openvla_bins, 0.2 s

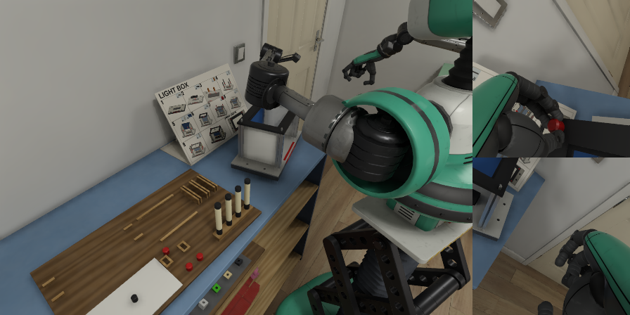R 467 -285 1054, 0 80 60, -77 -38 51, 30, tips 16 16 107, 16 78 108, 7 43 74, -10 40 66, -21 39 60. L 117 -267 1137, 0 79 61, 18 60 -78, 8, tips 15 -36 124, 24 -59 125, 5 -59 125, -10 -43 56, -22 -42 51. Base. Camera 1554, -1 -80 -60

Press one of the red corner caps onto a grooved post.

128 128 128 128 128 128 80 128 128 128 128 128 128 128 128 128 128 128 128 128 128 128 128 129 129 128 128 128 31 127 143 133 129 118 131 128 119 130 128 128 128 128 128 128 128 128 128
